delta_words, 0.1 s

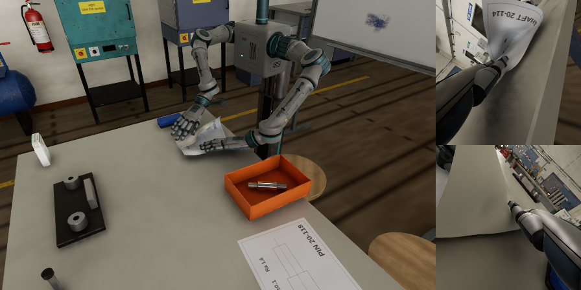R -120 632 944, -15 98 -14, -55 -20 -81, 15, tips 56 104 74, 24 129 104, 5 139 107, -18 142 92, -39 120 81. L 15 647 795, -35 93 -7, 91 32 -26, 26, tips 55 -104 74, 27 -140 92, 4 -150 96, -18 -142 92, -39 -120 81. Camera 1492, -1 59 81, 100 2 0

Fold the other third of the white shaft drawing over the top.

R left 1 down 3 tipaway 1 close 2t500500500i500499501m500498502r500499500l500500500 L left 4 down 7 near 11 tipaway 2 cw 2 tipleft 1 open 1t501501501i500500500m500499500r501500501l500501501
